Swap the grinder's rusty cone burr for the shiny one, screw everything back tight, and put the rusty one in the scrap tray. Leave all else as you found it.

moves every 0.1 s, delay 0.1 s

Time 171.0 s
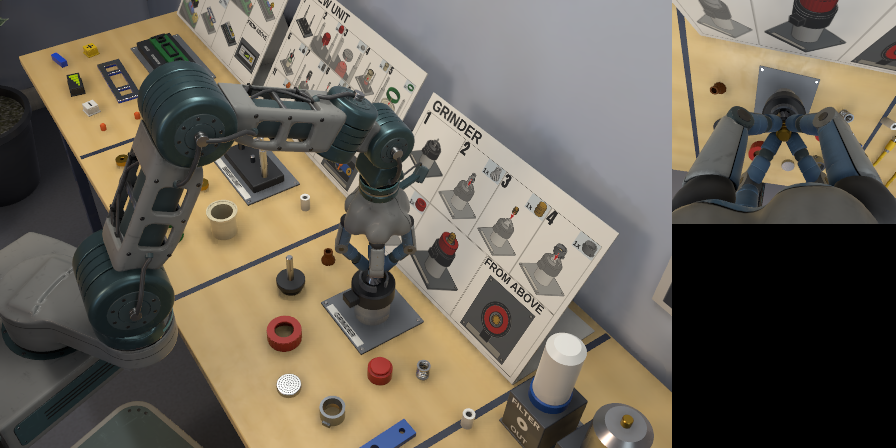C545 R516728456500600500488500401015t500483655i516500656m500517656r483500656e457632427

R500500501500537500500t500502499i495500498m500495498r505500498e500500500
R500500501500516500500t500499500i501500500m500501500r499500500
R500500501500505500500t500497500i503500500m500503500r497500500
R500501501500499500500t500496500i504500500m500504500r496500500
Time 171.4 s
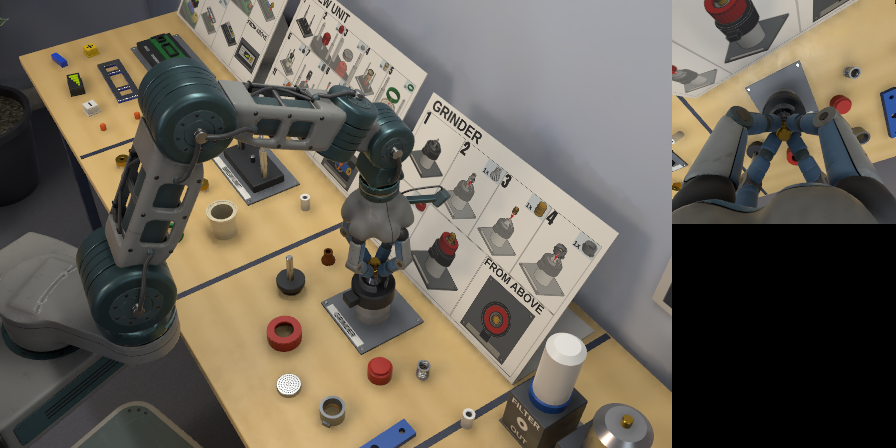C545 R516728456500600500437500422017t500482655i518500656m500518656r482500656e457632428

R500500501500477500500
R500500499500454500500
R500500499500442500500t500499500i503500500m500502500r497500500
R500500499500440500500t500497501i504500500m500503500r497500500
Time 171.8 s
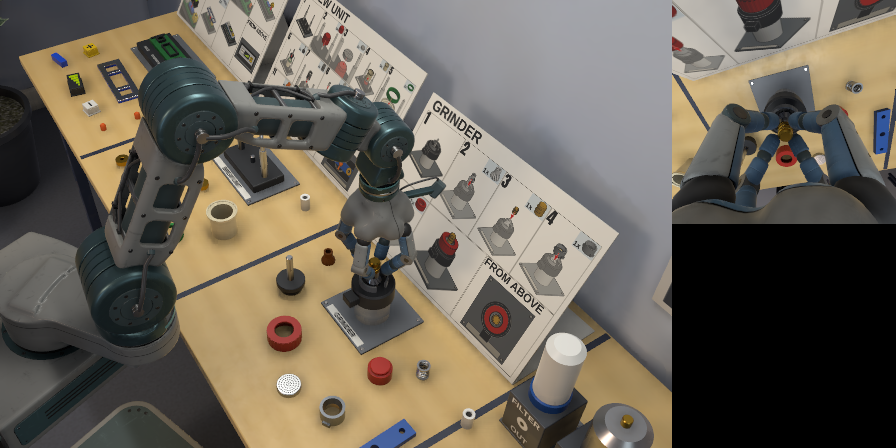C545 R516728456500600500465500406025t500478655i521500656m500522656r478500656e457632428

R500500499500440500500t500497502i504500501m500503501r496500501
R500500499500440500500t500497502m500503501e500504494
R500500500500440500500t500498501
R500499499500439500500
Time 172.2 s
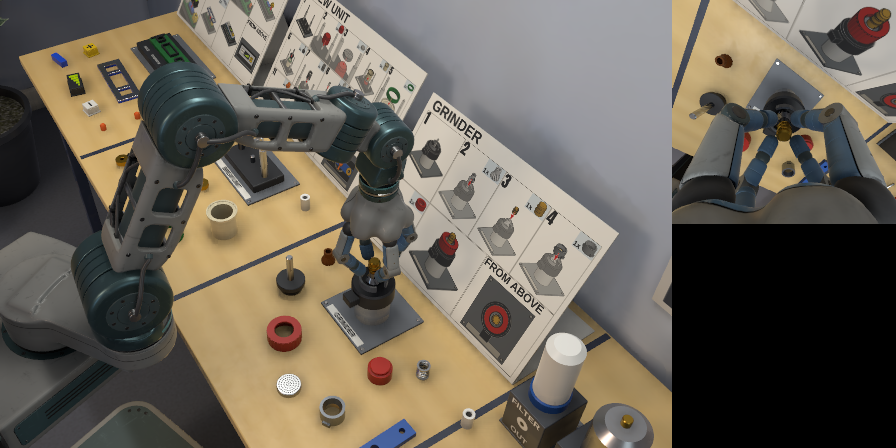C545 R516728456500600500549500413031t500475657i525500657m500525657r475500657e457633426

R500499500500439500500t500499500
R500500501500440500500i501500500
R500500500500440500500
R500500500500440500500
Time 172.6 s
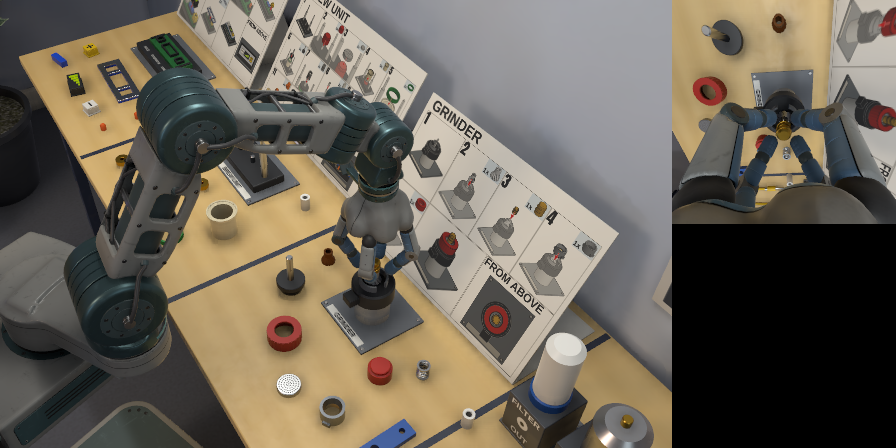C545 R516728456500600500599500483033t500474658i526500657m500526657r474500657e457634425

R500500500500440500500e500505496
R500500501500439500500
R500500500500439500500
R500500501499440500500
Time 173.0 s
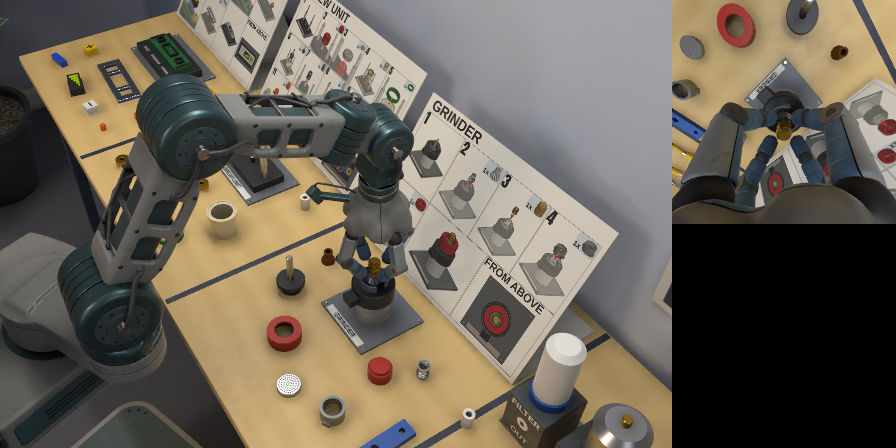C545 R516728456500600500575499566033t500474658i527500657m500526657r474500657e457635424

R500500500499440500500
R500499500500440500500
R500499500500440500500
R500500500500440500500e499504496
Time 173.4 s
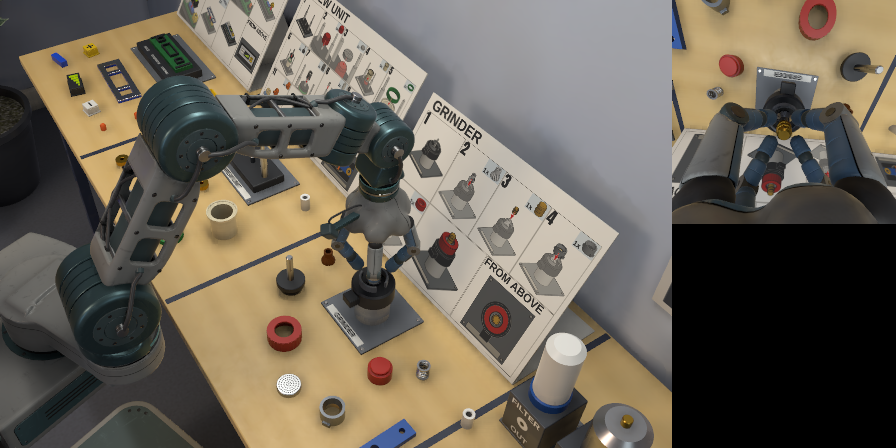C545 R516728456500600500497500600033t500474658i527500657m500526657r474500657e457635424

R499500500500440500500
R499500499500440500500
R500499501500439499500
R501500501500443499500t500506500i494500500m500495500r505500500
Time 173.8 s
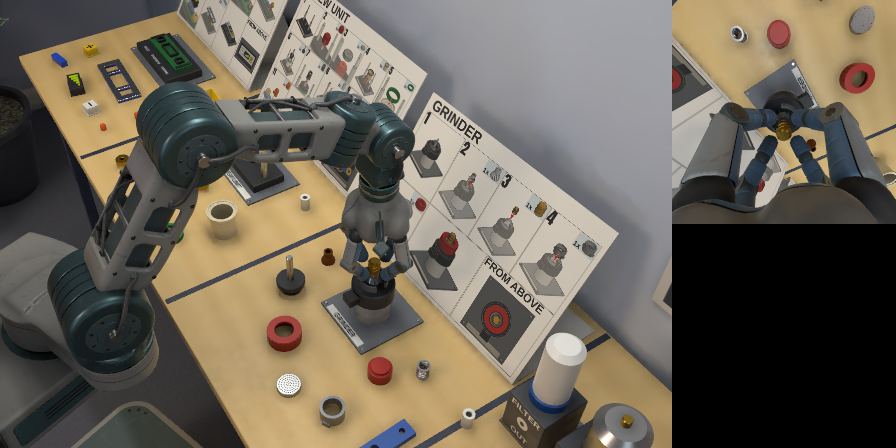C545 R516728456500600500421500562033t500474658i527500657m500526657r474500657e457637423

R500500499500463500500t500512500i488500500m500489500r511500500
R500500499500484500500t500512500i488500500m500489500r512500500
Rt500503500i494500500m500494500r506500500
Rt500504497i494500496m500494496r505500496
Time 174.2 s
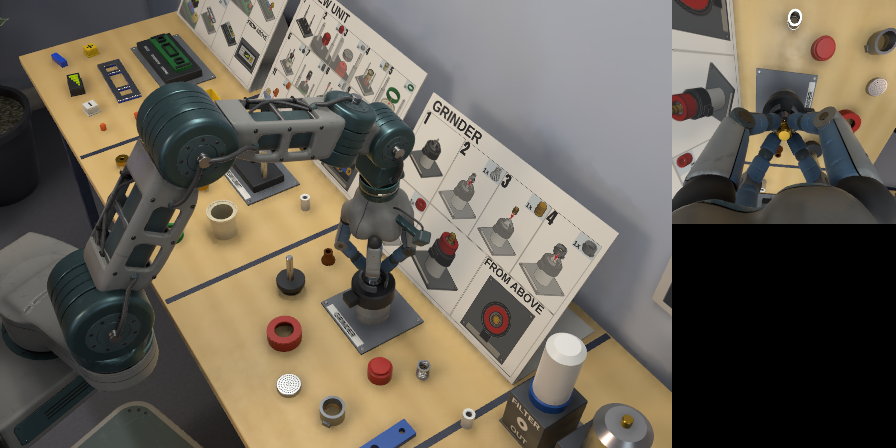C545 R516728456500600500400500510017t500482658i518500658m500519658r482500658e457637423

Rt500510493i485500490m500485491r514500491
Rt500516490i477500485m500478486r522500486
Rt500514492i479500487
R500499500500513500500m500480488r520500488
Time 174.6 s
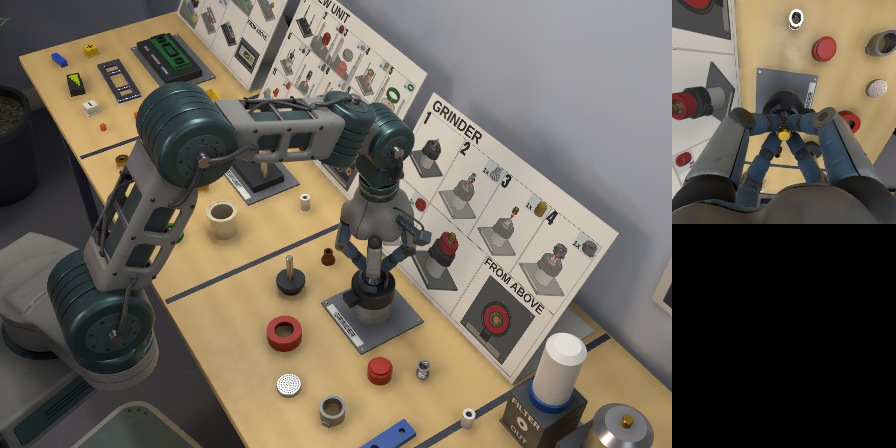C545 R516728456500600500400500509015t500484656i517500656m500517656r483500656e457637423

R500499500500536500500i480500488
R500499500500553500500e500500500
R499499501500559500500
R500499500500561500500
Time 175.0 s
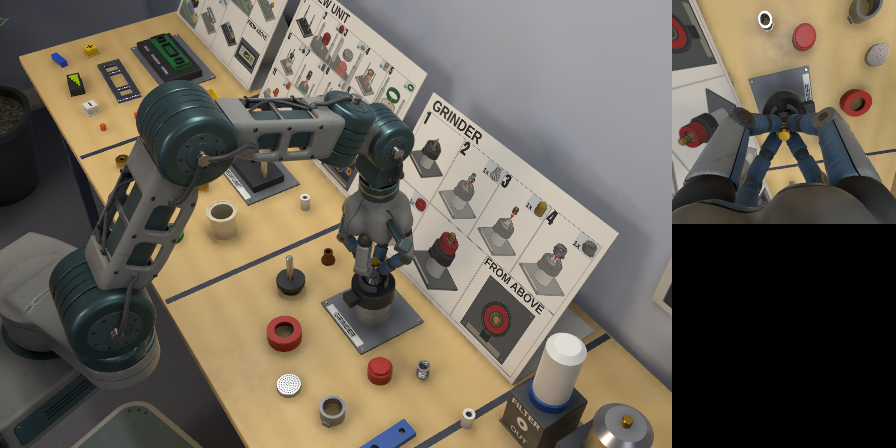C545 R516728456500600500414500551014t500484656i517500656m500517656r483500656e457636423

R500499500500561500500
R500499501500560500500
R500499501500560500500e500500501
R500499501500560500500
